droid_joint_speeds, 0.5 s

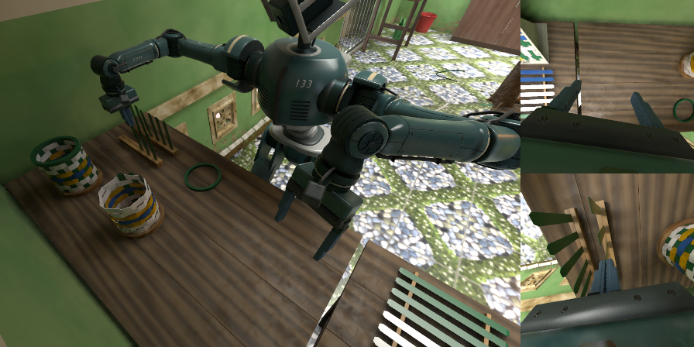R joints 96 89 -91 99 -89 94 -80, 373 -504 168, 0 0 -100, 100 0 0, 1. L joints 128 59 -106 106 -79 81 31, 487 268 325, 38 -10 -92, -25 -97 0, 90. Torso joints 355. Base. Camera 718 337 732, -56 -39 -74, -59 81 2

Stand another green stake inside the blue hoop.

[0.00, 0.00, -0.03, 0.00, 0.00, -0.02, 0.00, 1.00, -0.01, 0.01, 0.00, 0.02, -0.01, -0.01, 0.01, 0.19, 0.034, 0.000, 0.000, 0.000]
